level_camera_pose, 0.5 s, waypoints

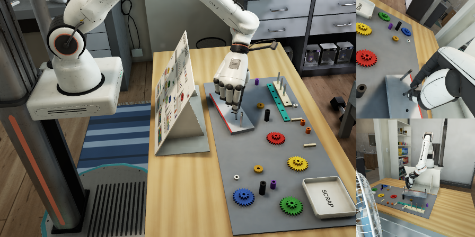R 157 763 996, -2 100 -6, -40 -6 -91, 0, tips 22 54 176, 23 79 177, 9 65 89, -15 60 80, -31 59 72. Base. Camera 842, -5 63 78, 100 7 0
R539691499498600494460494409000t500500500i500500500m500500500r500500500l500500500 B500500500

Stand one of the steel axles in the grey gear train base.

R539693499498600493460493409000t501506498i501494498l501499501
